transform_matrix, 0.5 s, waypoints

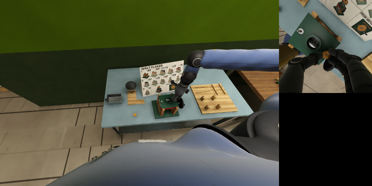R 469 -387 178, 1 0 -100, 57 -82 1, 15, tips 0 -19 176, 15 18 178, -15 19 178. Base. Camera 123 -23 888, 53 -11 -84, -20 -98 0
matrix: 0.825 0.565 0.005 0.469 0.565 -0.825 -0.003 -0.387 0.003 0.006 -1.000 0.178; gripper: 0.015; thumb: 0.000 -0.019 0.176; index: 0.015 0.018 0.178; middle: -0.015 0.019 0.178
base: 0.000 0.000 0.000

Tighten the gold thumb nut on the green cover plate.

matrix: 0.999 -0.045 0.001 0.469 -0.045 -0.999 -0.002 -0.386 0.001 0.002 -1.000 0.175; gripper: 0.014; thumb: 0.000 -0.019 0.177; middle: -0.015 0.017 0.178
